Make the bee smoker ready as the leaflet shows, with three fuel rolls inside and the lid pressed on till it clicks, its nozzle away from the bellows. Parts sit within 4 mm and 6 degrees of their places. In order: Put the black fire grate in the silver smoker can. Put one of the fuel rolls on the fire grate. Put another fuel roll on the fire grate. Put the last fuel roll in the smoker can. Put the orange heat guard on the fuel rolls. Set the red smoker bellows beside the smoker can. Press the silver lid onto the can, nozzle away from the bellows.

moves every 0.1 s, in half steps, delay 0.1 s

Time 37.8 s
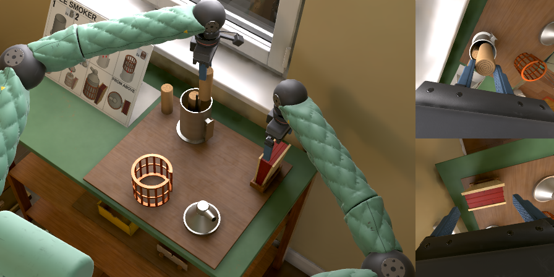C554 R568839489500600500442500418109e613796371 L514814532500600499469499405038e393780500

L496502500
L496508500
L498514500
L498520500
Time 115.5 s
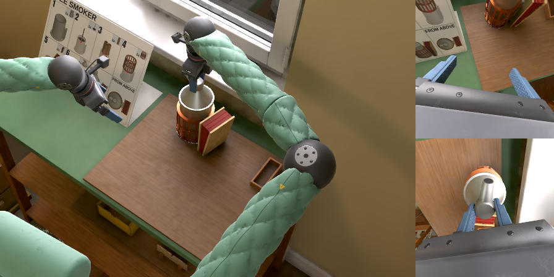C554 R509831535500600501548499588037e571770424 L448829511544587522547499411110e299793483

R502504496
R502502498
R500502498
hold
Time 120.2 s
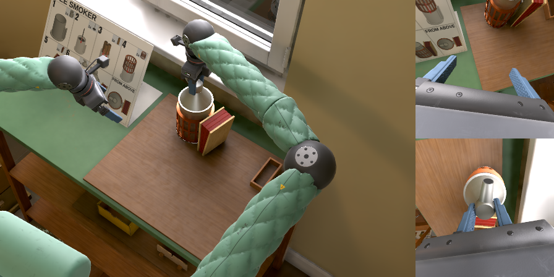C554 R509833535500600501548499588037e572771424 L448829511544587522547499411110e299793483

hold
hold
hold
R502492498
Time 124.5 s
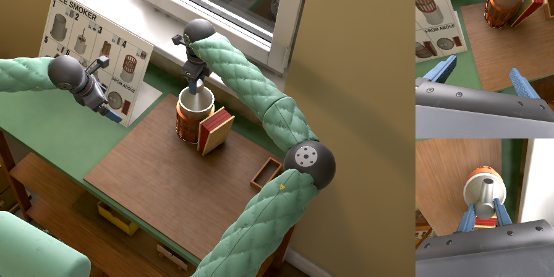C554 R509833535500600500549499587037e572772424 L448829511544587522547499411110e299793483

R504504498
R504504498
R504508496
R504510496
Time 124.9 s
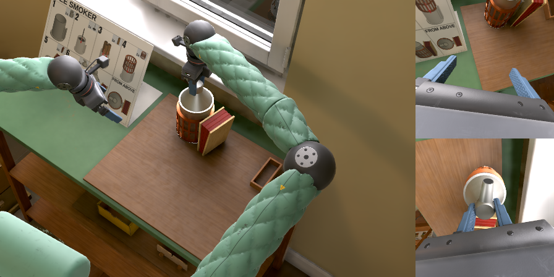C554 R509834535500600501549499587037e572772424 L448829511544587522547499412110e299793483

R504514498
R502518498
R502520498
R504522498
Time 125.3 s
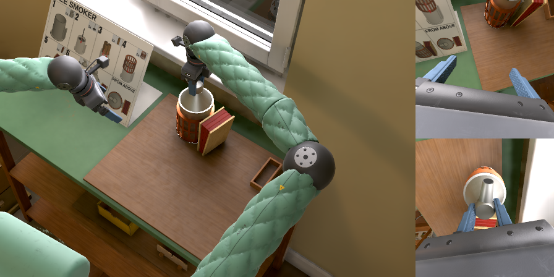C554 R509834535500600501549499587037e572772425 L448829511544587522547499412110e299793483

R502526498
R502530498
R502532498
R502534498
hold
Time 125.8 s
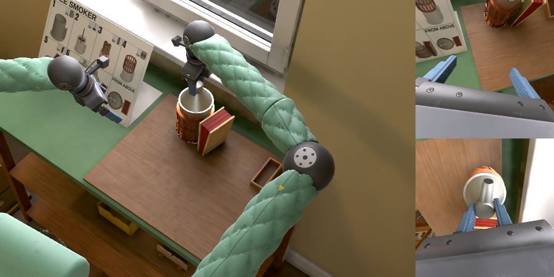C554 R509834535500600501549499587037e572773425 L448829511544587522547499411110e299793483

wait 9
R502530496
R504528496
R504524496
R502522496
R502518496
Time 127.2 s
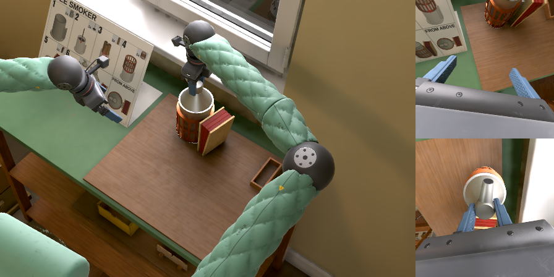C554 R509834535500600500549500587037e572773425 L448829511544587522547499412110e299793483

R502516496
R502512496e494506508
R502508496
R502506496
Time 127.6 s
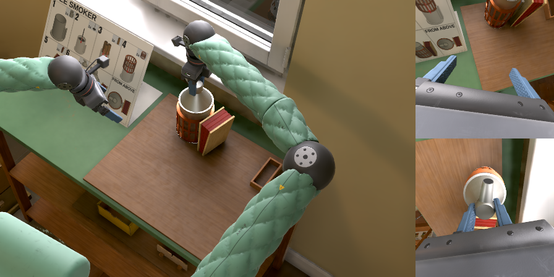C554 R509834535500600500549500587037e572772424 L448829511544587522547499412110e299793483

R502502496
R502500498
hold
hold
hold
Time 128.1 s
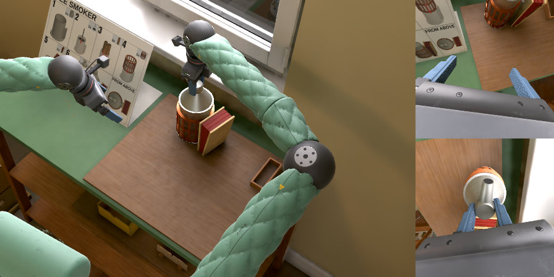C554 R509834535500600500549500587037e572772424 L448829511544587522547499411110e299793483

hold
hold
R502498496
hold
R502496496
hold
R504496496
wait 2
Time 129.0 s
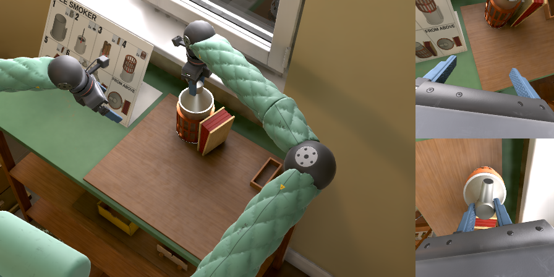C554 R509834535500600501549500587037e572772424 L448829511544587522547499411110e299793483

hold
hold
R502494496
R502492498
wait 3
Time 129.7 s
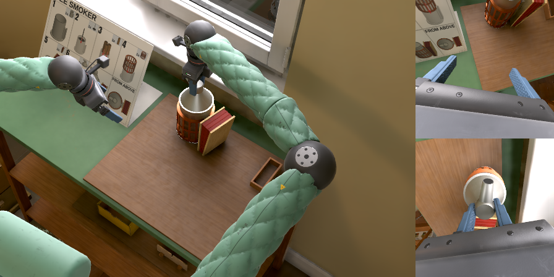C554 R509834535500600500549500587037e572772424 L448829511544587522547499411110e299793483

hold
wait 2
R500490496
hold
hold
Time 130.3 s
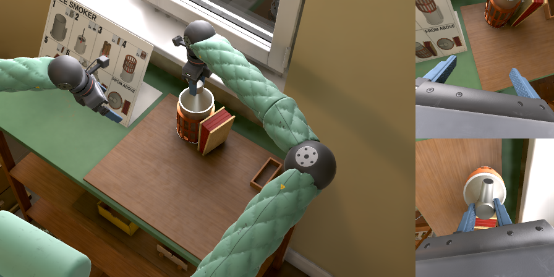C554 R509834535500600501549499587037e572771424 L448829511544587522547499411110e299793483

hold
hold
hold
R500496496
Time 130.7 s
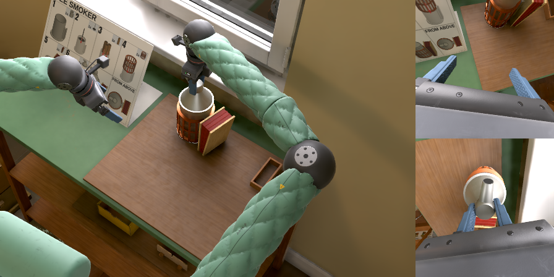C554 R509834535501600500549499587037e572771424 L448829511544587522547499412110e299793483

hold
hold
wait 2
R502494498
R502490498
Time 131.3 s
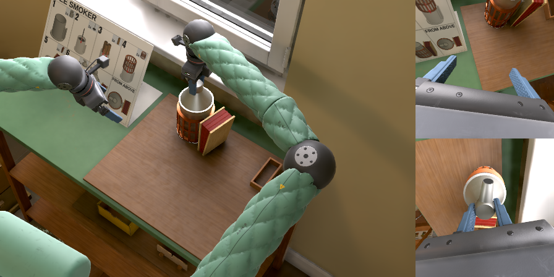C554 R509833535501600500549499587037e572771424 L448829511544587522547499412110e299793483

R502486498
R500484498
R500480498
R500476498
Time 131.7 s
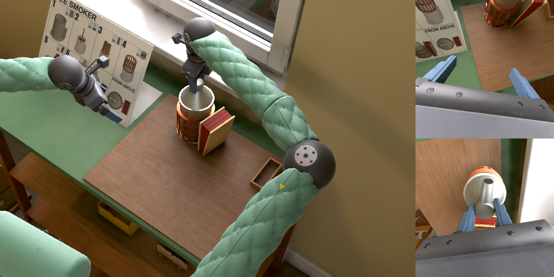C554 R509831535501600500549499587037e571770424 L448829511544587522547499411110e299793483

R500474496
R500472498
R502472498
R502478498
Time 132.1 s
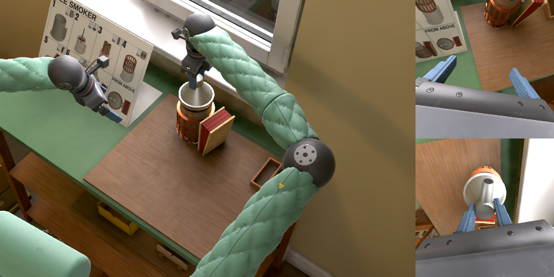C554 R509827535501600500549499587037e571768424 L448829511544587522547499412110e299793483

R502486498
hold
hold
R500496496
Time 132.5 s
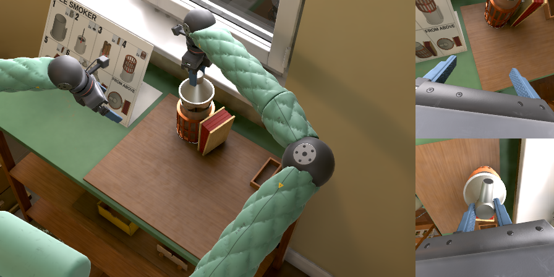C554 R509824536501600500549499587037e570767423 L448829511544587522547499411110e299793483

hold
R502496496
R502500496
R502502496
R502506496
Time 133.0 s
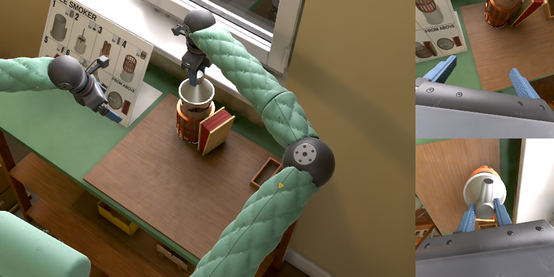C554 R509824535501600500549499587037e570768423 L448829511544587522547499411110e299793483

R502508496
R502512496
R502512496
R500512498
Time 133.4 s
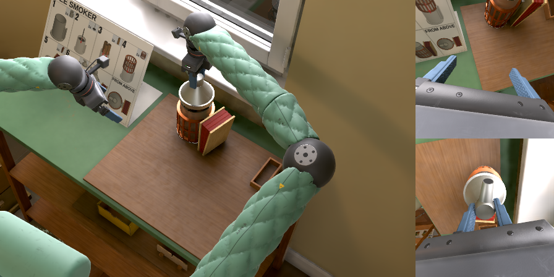C554 R509827535501600500549499587037e571769423 L448829511544587522547499411110e299793483

R500512498
R500510498
R502504496
hold
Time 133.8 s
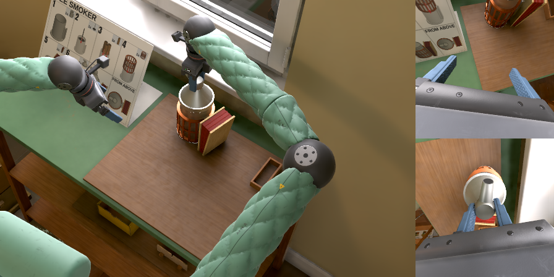C554 R509830535501600500549499587037e571770424 L448829511544587522547499411110e299793483

hold
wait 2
R500498498
R500502498
R500504500
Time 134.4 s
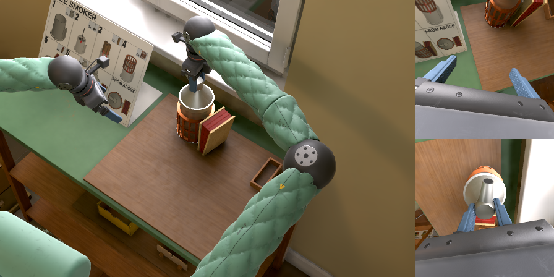C554 R509830535501600500549499587037e571770424 L448829511544587522547499411110e299793483

R502504498
R502504496
R502506496
R502504496
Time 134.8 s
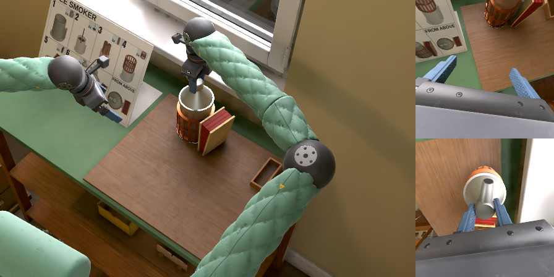C554 R509832535501600500549499587037e571771424 L448829511544587522547499411110e299793483

R502504496
R500502496
R500504498
R502504498
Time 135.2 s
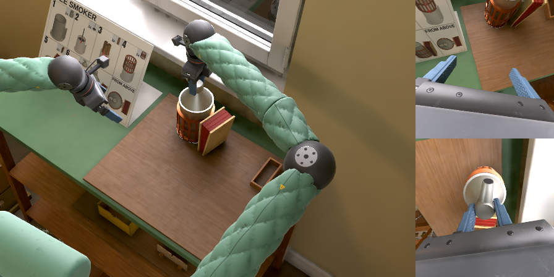C554 R509834535501600500549499587037e572772424 L448829511544587522547499411110e299793483

R502506498
R502510498
R502514498
R502516496
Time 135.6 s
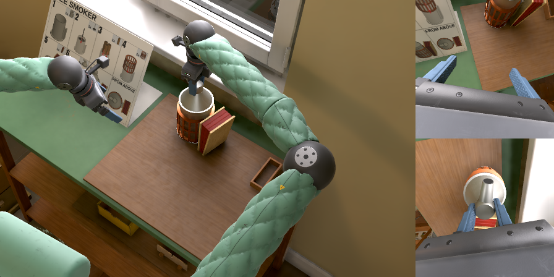C554 R509834535500600501549499587037e572772424 L448829511544587522547499411110e299793483

R500520496
R500522496
hold
hold
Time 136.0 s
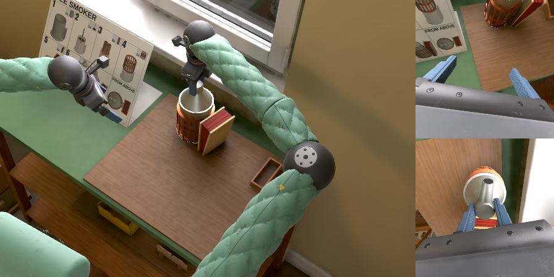C554 R509834535500600500549499587037e572772425 L448829511544587522547499411110e299793483

hold
R500524496
R500526496
R502530498
R502534498
hold
R500536498
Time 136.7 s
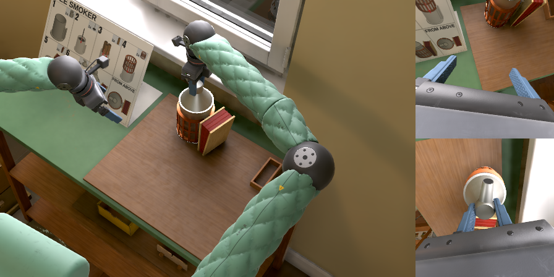C554 R509834535500600500549499587037e572773425 L448829511544587522547499411110e299793483

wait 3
R500534498
R500530498
R502526498
R502524498
R502520498
R500516496
R500514496
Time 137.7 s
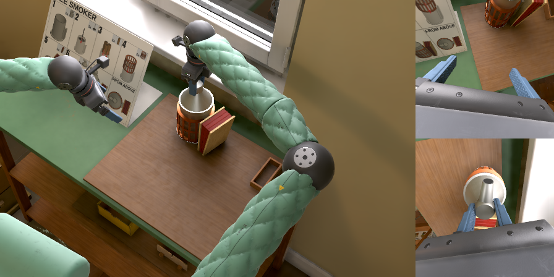C554 R509834535500600500549500587037e572773425 L448829511544587522547499412110e299793483

R500510496
R500506496
R500504496
R500502496
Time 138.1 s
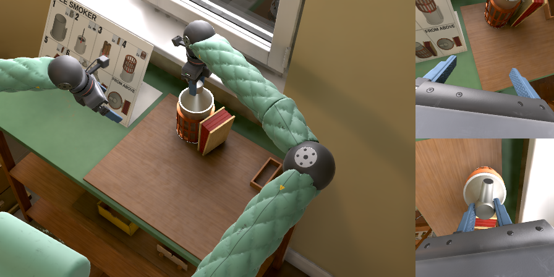C554 R509834535500600500549500587037e572772425 L448829511544587522547499412110e299793483

hold
R500500496
hold
hold
R500498496
R502498496
R502496496
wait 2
R500498498
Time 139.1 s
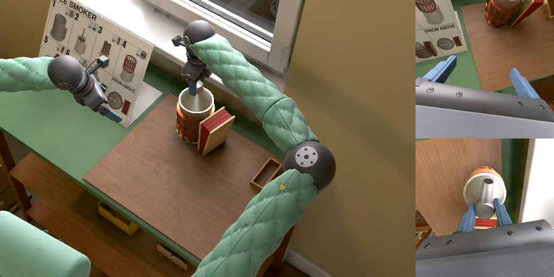C554 R509834535500600500549499587037e572772424 L448829511544587522547499412110e299793483

R500498498500500500533
hold
hold
hold
hold
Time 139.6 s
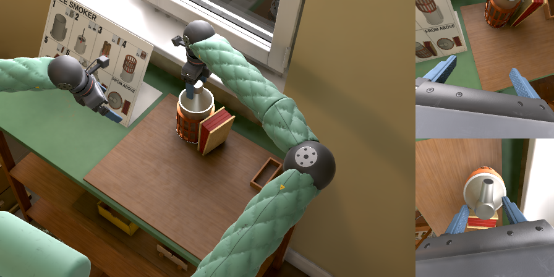C554 R509834535500600500549500587070e572772424 L448829511544587522547499411110e299793483

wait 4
R500492498502500500504
R500486498
R500472496
R502460496500500500504e484488508
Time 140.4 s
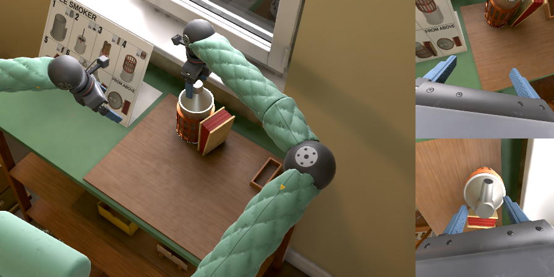C554 R509833535500600501549499587074e572772424 L448829511544587522547499411110e299793483

R502452496
R504452494500500500503
R508456488
R518462478500502500500
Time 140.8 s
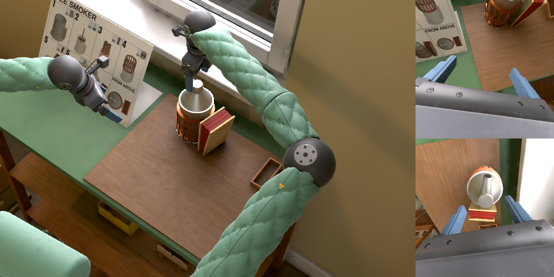C554 R509823535500600501549499587080e571767423 L448829511544587522547499411110e299793483

R530472462500506500500
R540478446500508500503
R546482436500510500500
R550482434500510500500
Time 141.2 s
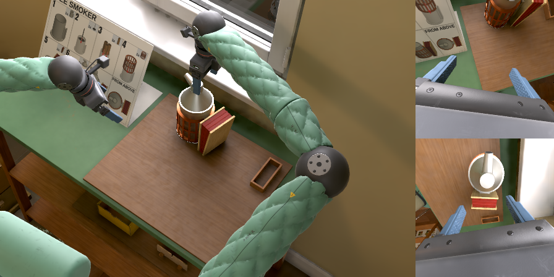C554 R516818526501600501553499585083e576764415 L448829511544587522547499411110e299793483

R552482434500510500500
R550482432498510500504
R550482430498510500500
R552478428500510502500e538500442
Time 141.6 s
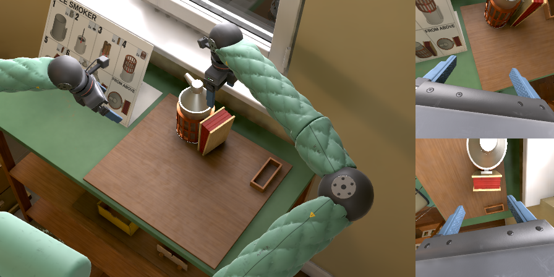C554 R527814512501600501560499580087e587763402 L448829511544587522547499412110e299793483

R550478428500510502500
R542478436500508500500
R532486454498506500500
R522492472498504500505
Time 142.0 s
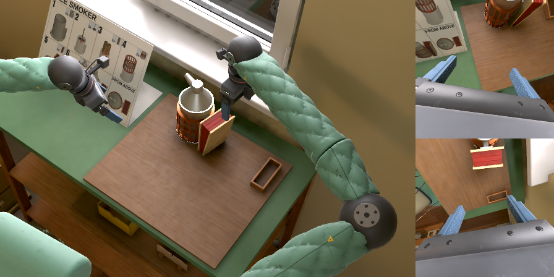C554 R537810497500600502565498576087e596763386 L448829511544587522547499412110e299793483

R512498486
hold
hold
hold
R498496496
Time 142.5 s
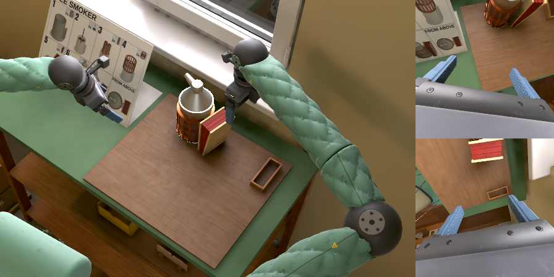C554 R540810495500600501566499575092e598764382 L448829511544587522547499411110e299793483

hold
R500496498500502500503
hold
hold
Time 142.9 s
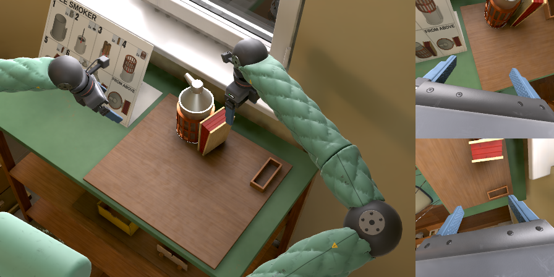C554 R540810495500600501566499575092e598763382 L448829511544587522547499411110e299793483

R500498498500498500494
hold
hold
hold
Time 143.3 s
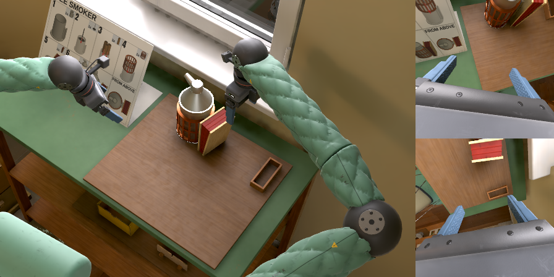C554 R540810495500600500566499575089e598763382 L448829511544587522547499411110e299793483

hold
hold
hold
hold
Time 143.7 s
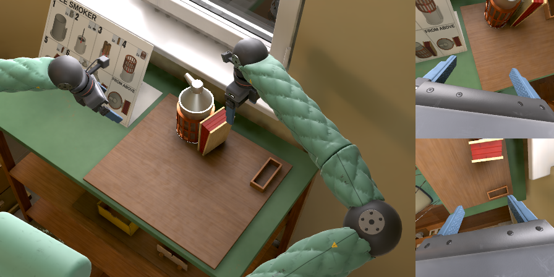C554 R540810495500600500566499575089e598763382 L448829511544587522547499411110e299793483

hold
hold
hold
hold
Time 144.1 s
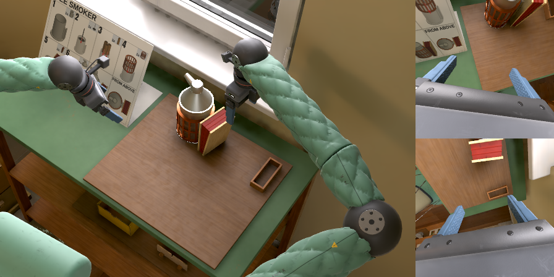C554 R540810495500600500566499575089e598763382 L448829511544587522547499411110e299793483

done
